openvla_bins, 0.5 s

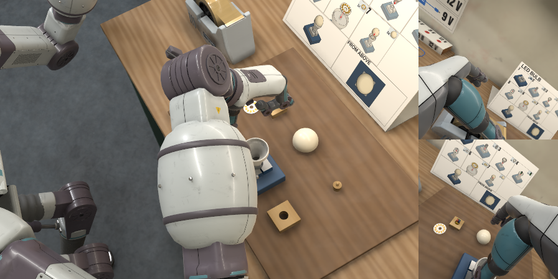R 101 -48 963, 14 53 84, 87 -46 15, 83, tips 22 -13 152, 22 125 154, 8 55 93. L -46 -423 1144, 80 60 -3, -54 70 -46, 119, tips 21 13 152, 30 -130 154, 6 -130 154. Camera 957, -14 -52 -84

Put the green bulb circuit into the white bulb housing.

145 103 167 128 128 128 120 127 145 129 127 113 129 128 128 128 128 128 128 128 128 128 255 128 128 128 128 128 128 128 128 128
